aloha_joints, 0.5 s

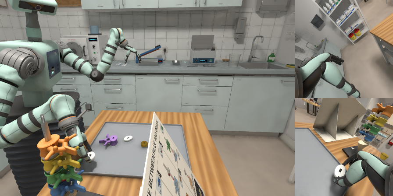R joints -18 35 20 137 47 -118 132, 302 -484 903, 37 4 -93, 8 -100 -2, 24, tips 13 14 105, 13 66 105, 5 37 56. L joints 64 -14 24 108 43 -160 55, 535 167 1108, 0 0 -100, -100 0 0, 81, tips 13 10 103, 18 -89 104, 3 -90 105. Torso joints 271. Base. Camera 417 -988 1305, 17 91 -37, 98 -19 -1
[1.125, -0.250, 0.427, 1.879, 0.756, -2.794, 0.964, 1.00, 0.013, 0.010, 0.103, 0.018, -0.089, 0.104, 0.003, -0.090, 0.105, -0.314, 0.617, 0.357, 2.388, 0.827, -2.058, 2.307, 0.30, 0.013, 0.014, 0.105, 0.013, 0.066, 0.105, 0.005, 0.037, 0.056, 0.271, 0.000, 0.000, 0.000]

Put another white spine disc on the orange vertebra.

[1.121, -0.247, 0.424, 1.878, 0.757, -2.789, 0.964, 1.00, 0.013, 0.010, 0.103, 0.018, -0.089, 0.104, 0.003, -0.090, 0.105, -0.349, 0.828, 0.622, 2.378, 1.173, -2.022, 2.186, 0.12, 0.013, 0.019, 0.105, 0.013, 0.062, 0.105, 0.006, 0.037, 0.056, 0.272, 0.000, 0.000, 0.000]
